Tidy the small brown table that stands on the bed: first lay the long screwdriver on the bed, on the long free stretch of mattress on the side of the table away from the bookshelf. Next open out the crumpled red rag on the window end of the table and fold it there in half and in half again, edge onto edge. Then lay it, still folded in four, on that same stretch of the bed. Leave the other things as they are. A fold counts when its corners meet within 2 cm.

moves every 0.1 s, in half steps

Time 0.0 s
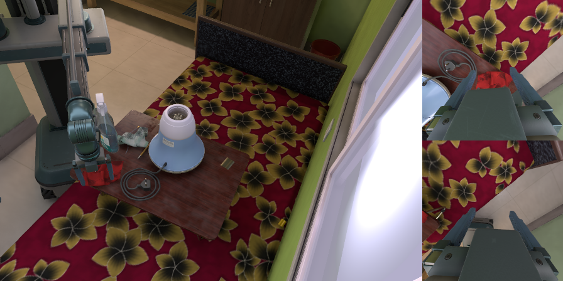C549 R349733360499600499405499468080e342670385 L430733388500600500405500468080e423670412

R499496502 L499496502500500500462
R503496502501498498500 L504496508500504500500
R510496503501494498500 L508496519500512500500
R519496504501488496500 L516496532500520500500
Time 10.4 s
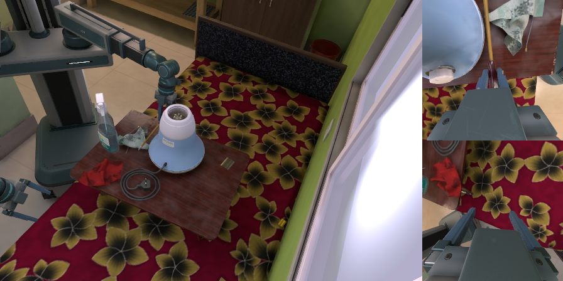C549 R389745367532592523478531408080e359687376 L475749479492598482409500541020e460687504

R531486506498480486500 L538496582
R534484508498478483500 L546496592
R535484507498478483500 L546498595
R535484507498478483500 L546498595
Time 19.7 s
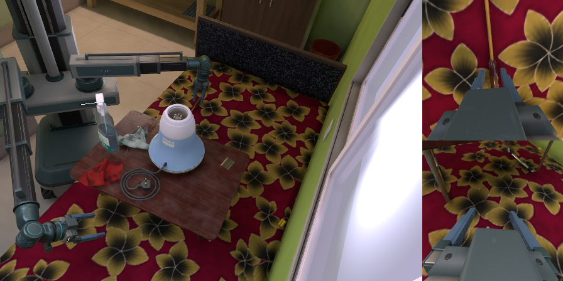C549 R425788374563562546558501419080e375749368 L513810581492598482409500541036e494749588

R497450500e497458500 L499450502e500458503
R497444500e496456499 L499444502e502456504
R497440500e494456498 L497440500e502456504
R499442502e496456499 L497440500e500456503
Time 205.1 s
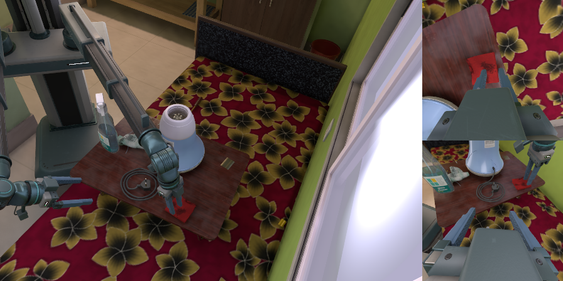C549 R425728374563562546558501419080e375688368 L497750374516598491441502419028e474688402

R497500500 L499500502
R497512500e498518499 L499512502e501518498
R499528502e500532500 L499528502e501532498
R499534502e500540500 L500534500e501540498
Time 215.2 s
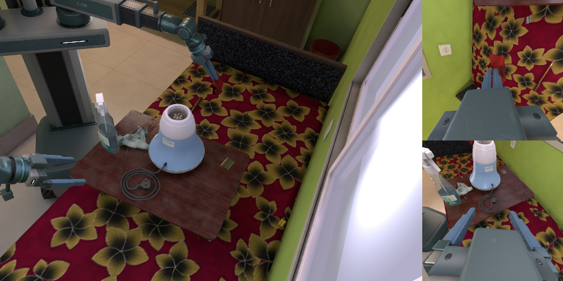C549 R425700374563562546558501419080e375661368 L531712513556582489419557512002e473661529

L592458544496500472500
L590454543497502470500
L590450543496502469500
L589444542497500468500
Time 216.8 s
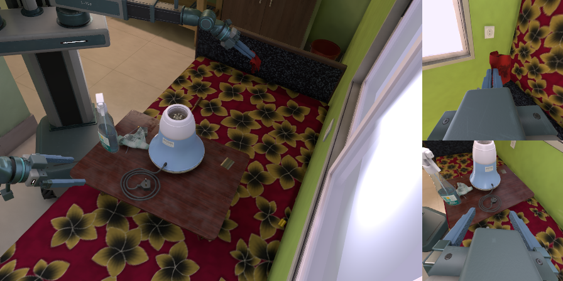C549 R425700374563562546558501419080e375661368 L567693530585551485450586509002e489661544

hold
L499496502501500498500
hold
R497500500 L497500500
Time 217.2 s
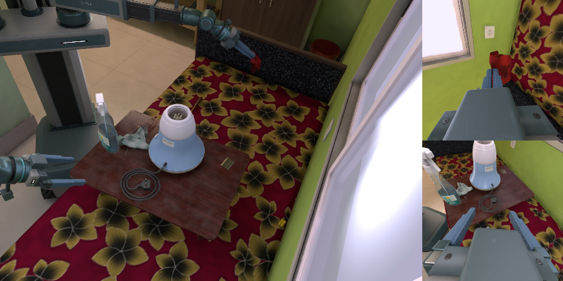C549 R425700374563562546558501419080e375661368 L567693530585551486450586509002e490661544

R497508500e500512500 L497506500e500512500
R497514500e499518502 L497514500e500518500
R499520502e499524502 L497520500e500524500
R498526503e499530502 L498526503e500530500
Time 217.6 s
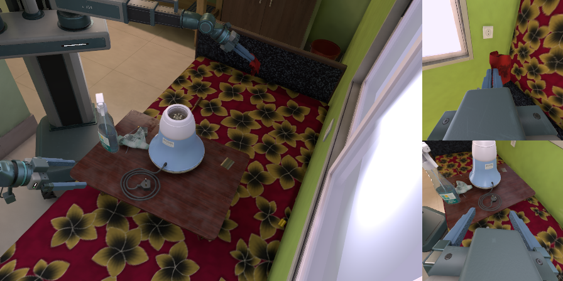C549 R425705374563562546558501419080e375664368 L567697530585551485450586509002e489664544

R496534502e499536502 L498534503e502536501
R497540500e500542500 L497540500e502542501
R497544500e502544501 L497544500e503544500
R499550502e503544502 L497550500e506544499
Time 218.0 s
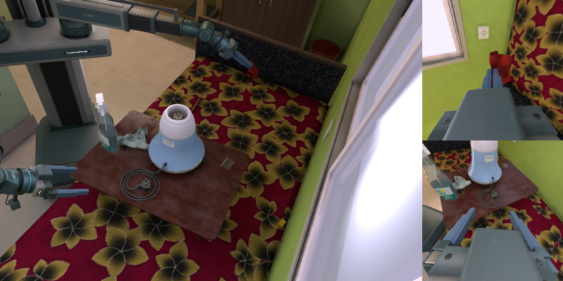C549 R425714374563563546558501419080e375673368 L567707530585551485449586509002e490673544

R499552502e505544504 L499552502e506544499
R499550502e503544502 L499550502e504544501
R497544500e499544502 L496544502e500544500
R497544500e499544502 L496544502e500544500
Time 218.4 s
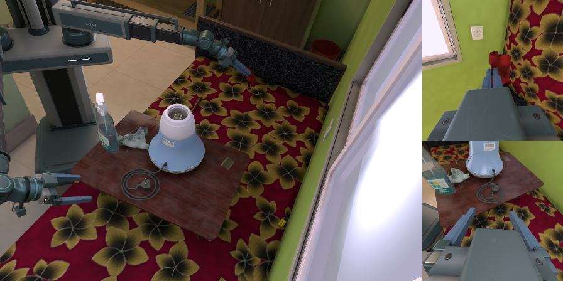C549 R425725374562564545558501419080e375683368 L567718530584552486449585509002e490683544

R497544500e499544502 L497544500e500544500
R499548502e500544503 L499548502e503544500
R496548502e500544503 L497546500e503544500
R496546502e499544502 L497546500e502544501
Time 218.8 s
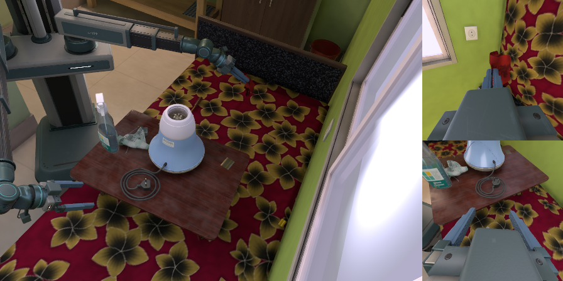C549 R425735374562564545558501419080e375693368 L567728530584552486448585509002e490693544

R497546500e500544500 L497546500e503544500
R499546502e502544501 L499546502e503544500
R499544502e500544500 L499544502e500544500
R497544500e500544500 L499544502e500544500
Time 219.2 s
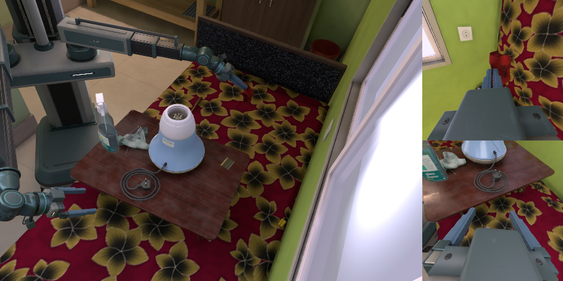C549 R425745374562564545558501419080e375703368 L567738530584552486448585509002e490703544

R497546500e500544500 L497544500e500544500
R497548500e502544501 L497546500e502544501
R499548502e502544501 L497546500e502544501
R499544502e500544500 L499544502e502544501
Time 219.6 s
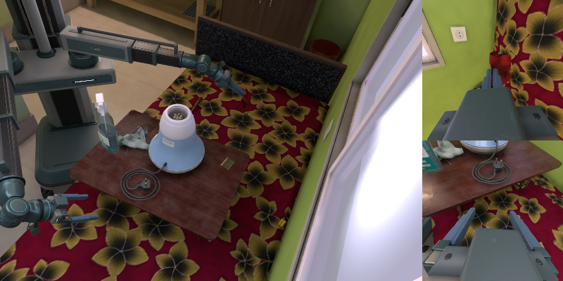C549 R425755374562564545558501419080e375713368 L567748530584552486448585509002e490713544

R499544502e500544500 L499544502e500544500
R497544500e500544500 L497544500e500544500
R497544500e500544500 L497544500e500544500
R497548500e502544501 L497548500e503544500
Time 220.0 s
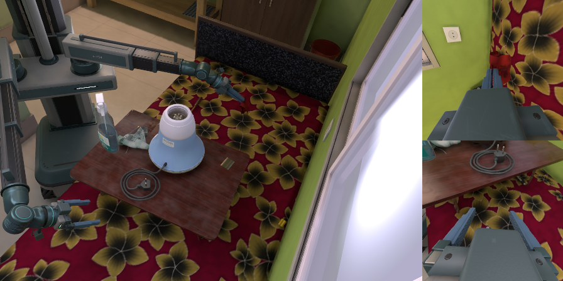C549 R425765374562564545558501419080e375723368 L567758530584552486449585509002e490723544

R497548500e502544501 L499548502e503544500
R499544502e500544500 L499544502e502544501
R499544502e500544500 L499544502e502544501
R497546500e500544500 L497546500e500544500
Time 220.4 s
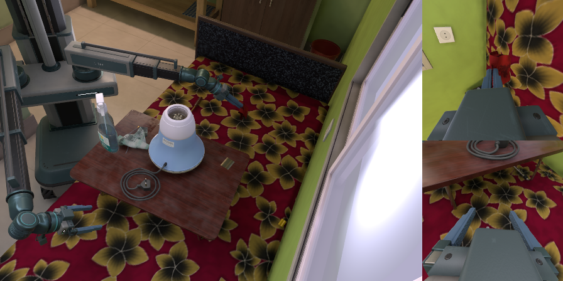C549 R425775374562564545558501419080e375733368 L567768530584552486448585509002e490733544

R497546500e500544500 L497546500e500544500
R499546502e502544501 L497546500e500544500
R499546502e502544501 L499544502e502544501
R500546500e502544501 L499546502e502544501
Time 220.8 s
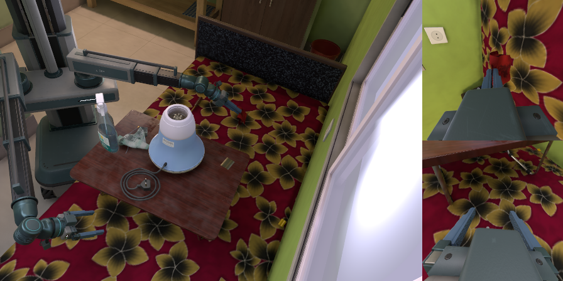C549 R425785374562564545558501419080e375743368 L567778530584552486449585509002e490743544

R498546499e500544500 L499546502e502544501
R497544500e499544502 L497544500e500544500
R499538502e497544500 L497538500e497544500
R499532502e496542499 L499530502e497542500
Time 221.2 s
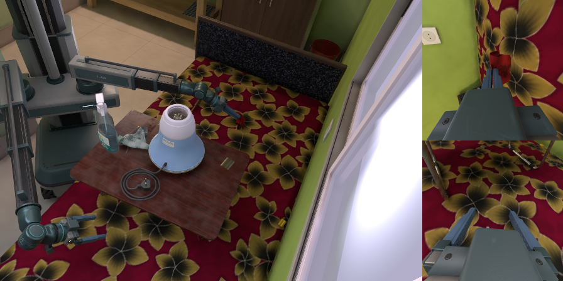C549 R425794374563563546558501419080e375753368 L567787530585551486449586509002e490753544

R497524500e496532499 L500522500e499532502
R497514500e497520500 L499514502e500520500
R499506502e500510500 L497506500e500510500
hold
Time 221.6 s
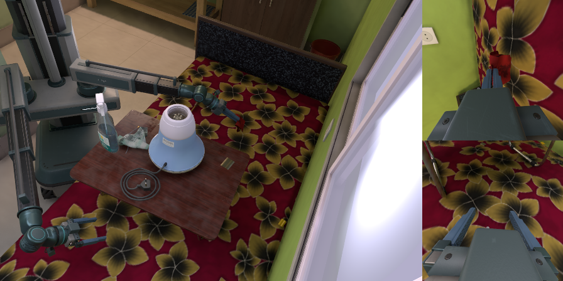C549 R425798374563562546558501419080e375758368 L567791530585551485450586509002e489758544

hold
L499496502
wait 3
L492506501500500503500
L480516503501500508500
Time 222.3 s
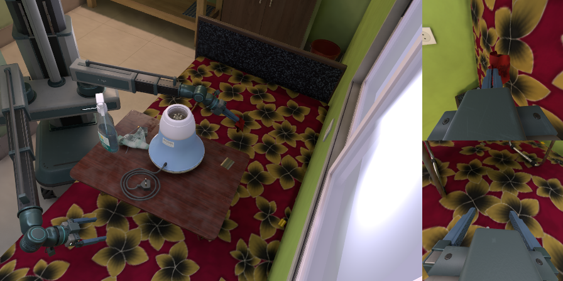C549 R425798374563562546558501419080e375758368 L566792530584553486448585509002e489758544

L471524505502500514500
L462532507503500520500
L458534509504500521500
L456532509504500521500
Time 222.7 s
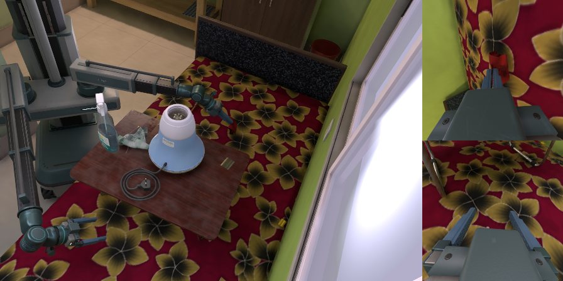C549 R425798374563562546558501419080e375758368 L558799532575565487436576511002e487758545

L454532508503500520500
L453530509503500520500
L453528509503500520500
L453526509503500520500
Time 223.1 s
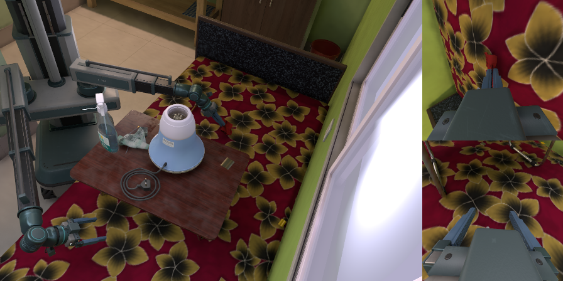C549 R425798374563562546558501419080e375758368 L548806533565576489426566512002e483758545

L453526509503500520500
L453522509504500518500
L460518507504500515500
L471512505502500511500
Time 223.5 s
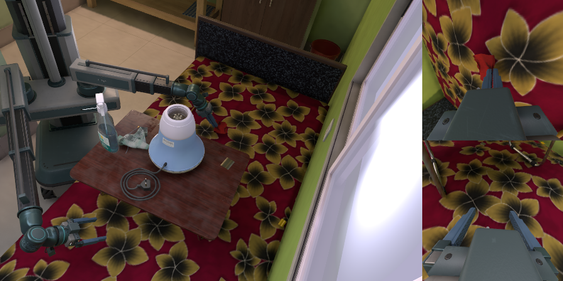C549 R425798374563562546558501419080e375758368 L539811535555583490418555514002e480758546

L485504504501500506500
L493500502
hold
hold
L500496500500500500514
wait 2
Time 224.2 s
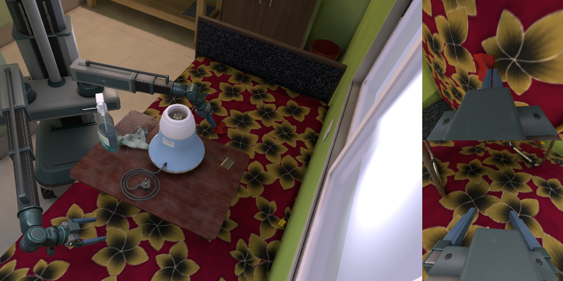C549 R425798374563562546558501419080e375758368 L538812535553584491417554514002e480758546

hold
hold
hold
hold
hold
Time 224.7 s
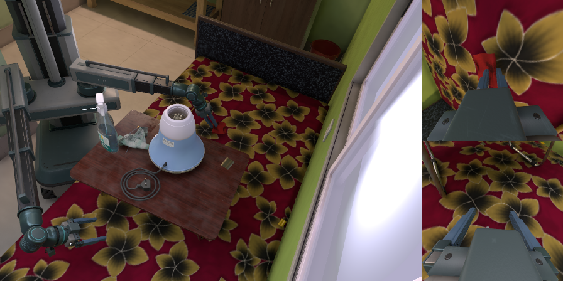C549 R425798374563562546558501419080e375758368 L538812535553584491417554514016e480758546

L485496504
L471496505
L467496507
L470496507
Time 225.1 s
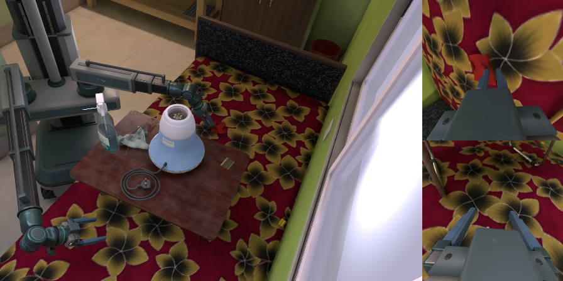C549 R425798374563562546558501419080e375758368 L532812536553584491417554514016e475758547

L479496504
hold
L500498500
hold
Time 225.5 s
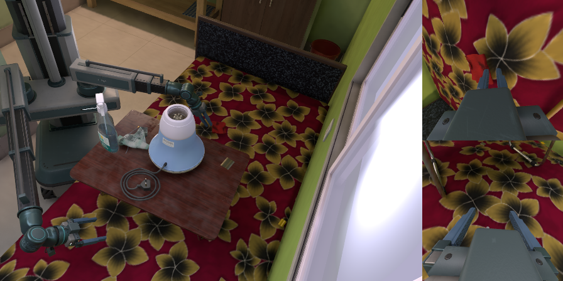C549 R425798374563562546558501419080e375758368 L531812536553584491417554514016e473758547

hold
hold
R497492500 L499492502
R497480500e500484500 L499478502e497484500
R497462500e500468500 L497462500e497468500
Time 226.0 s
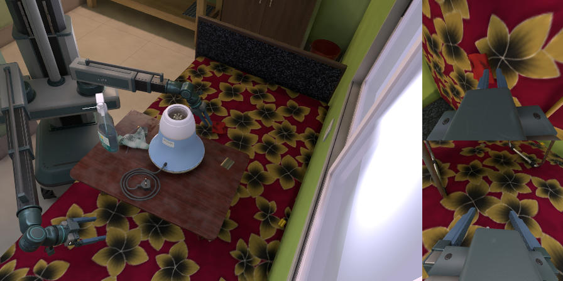C549 R425795374563562546558501419080e375757368 L531809536553584491417554514016e473757547

R500448500e498458499 L497448500e496458499
R500446500e498456499 L499446502e494456501
R499450502e499456502 L500450500e500456500
R499462502e500464503 L500460500e503464500
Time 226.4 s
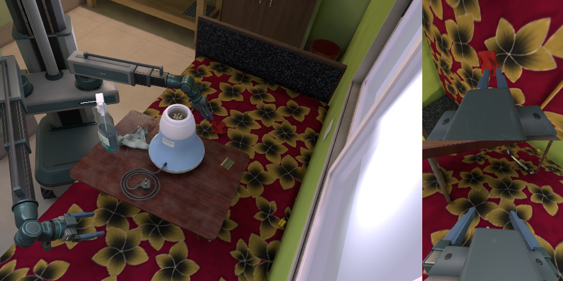C549 R425785374563562546558501419080e375747368 L531799536553584491417554514016e473747547

R499478502
hold
hold
hold
hold
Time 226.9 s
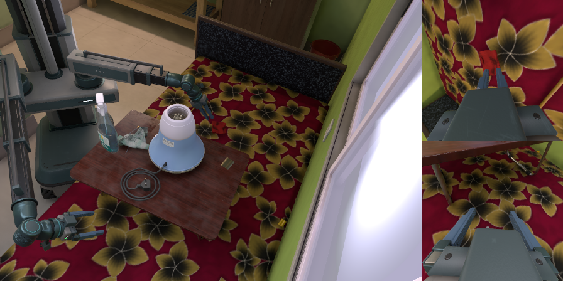C549 R425784374563562546558501419080e375745368 L531798536553584491417554514016e473745547

R497492500 L497492500
R497482500e500486500 L497482500e497486500
R499472502e500476500 L499472502e499476502
R499472502e500476500 L499470502e499476502
